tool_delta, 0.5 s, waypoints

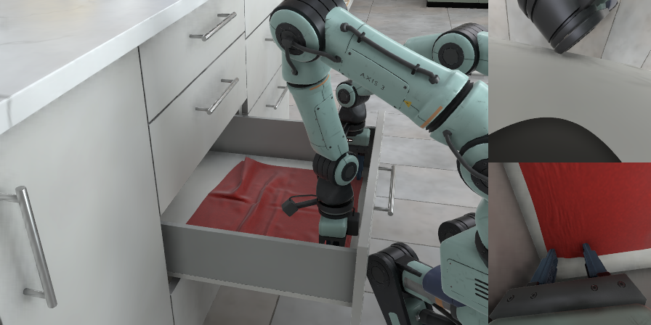R 249 699 1204, 0 100 -1, -96 0 26, 50. L 162 696 845, 4 100 0, -27 1 -96, 2. Camera 1075, -1 48 88, 100 3 0

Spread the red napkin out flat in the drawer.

R545504459505498556486 L500501500500500500498
